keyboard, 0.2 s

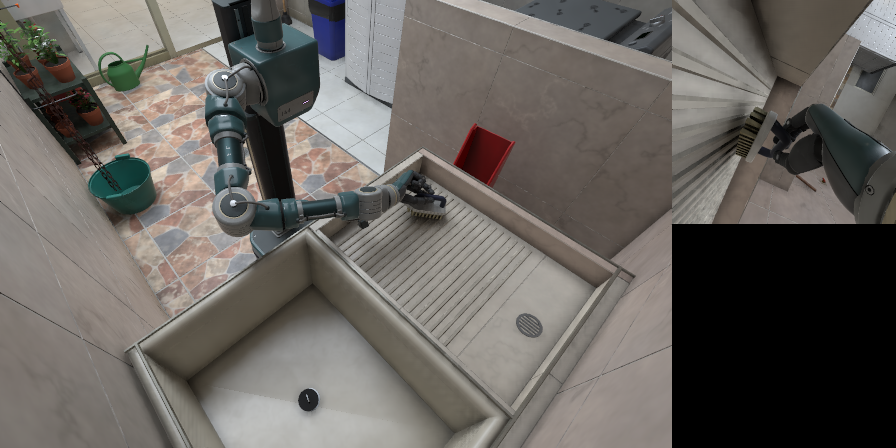R 254 721 655, 94 33 -5, 4 2 100, 7, tips 15 32 124, 25 55 126, 6 54 125, -10 42 56, -22 42 51. Camera 984, -1 79 61, 100 2 0

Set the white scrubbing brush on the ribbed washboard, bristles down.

> f4 x7 thumb 1 0 -1 index 0 -2 -1
